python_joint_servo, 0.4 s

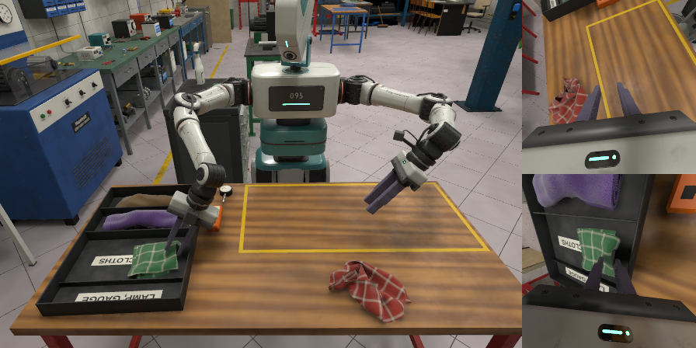R joints 100 28 -121 60 -98 80 -146, 632 -381 868, 14 -48 -86, 4 87 -48, 26. L joints 91 45 -84 71 -60 81 -74, 559 188 962, 0 -58 -82, -99 14 -9, 40. Torso joints 310. Base. Camera 1299 -106 1535, -85 -2 -53, -1 100 -2
right.servo_j([1.747, 0.480, -2.106, 1.047, -1.719, 1.405, -2.543])
right.gripper.move(0.026)
left.servo_j([1.587, 0.791, -1.466, 1.240, -1.044, 1.417, -1.299])
left.gripper.move(0.040)
torso.move(0.310)
base.move(0.000, 0.000, 0.000)

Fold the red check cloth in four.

right.servo_j([1.776, 0.537, -2.039, 1.045, -1.636, 1.403, -2.581])
right.gripper.move(0.034)
